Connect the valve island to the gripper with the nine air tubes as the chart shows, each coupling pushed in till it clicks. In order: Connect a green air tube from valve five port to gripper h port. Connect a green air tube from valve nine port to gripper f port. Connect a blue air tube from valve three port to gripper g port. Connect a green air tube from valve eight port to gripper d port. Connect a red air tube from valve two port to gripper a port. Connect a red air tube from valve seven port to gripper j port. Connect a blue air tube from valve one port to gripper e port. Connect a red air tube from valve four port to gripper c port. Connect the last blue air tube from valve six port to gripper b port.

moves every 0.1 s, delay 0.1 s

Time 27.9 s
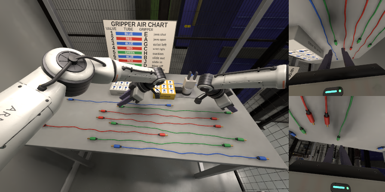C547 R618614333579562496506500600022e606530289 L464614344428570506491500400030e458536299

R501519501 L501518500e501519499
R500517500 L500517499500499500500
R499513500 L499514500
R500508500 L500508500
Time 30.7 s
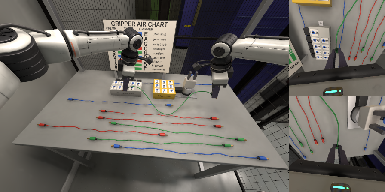C547 R589599344532595503533486593012e612525283 L472599357480598507512510401013e434525300

R459489516508506516500e497496502 L511489519503496483500
R459491516508506516500 L512491519503495483500
R458492516507506516500 L512493519504495482500
R458494516507506517500 L511495519504496482500
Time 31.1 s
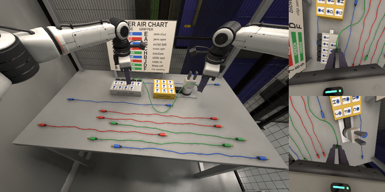C547 R570594351509599512545485588012e611524284 L478595365505599511522510403013e428526299

R459496516508506517500 L511496519503496483500e487507497
R462498515508506517500 L511498518503496483500
R463500514507506517500 L511499517504495483500
R465502513507506516500e503510499 L509502516504495482500
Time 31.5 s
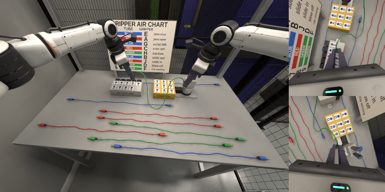C547 R553593358486596523557489582012e610527285 L482593373530594517531508405013e422530299

R467504512508505516500e505509497 L509504515503496482500
R470506511508505517500 L509506514503496483500
R474509510507506516500 L508509512504495483500
R477514509506505514500 L507514510503496485500
